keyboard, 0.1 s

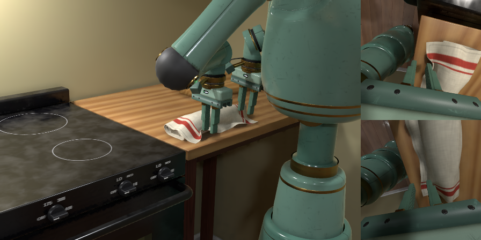R 208 412 1375, -7 100 7, -67 -9 74, 27. L 92 433 1252, -2 100 2, -67 -3 74, 22. Base. Camera 472, 1 31 95, 100 -2 0

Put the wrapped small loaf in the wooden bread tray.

R> a3 r9 w1 z3 L> a4 r10 s3 l1
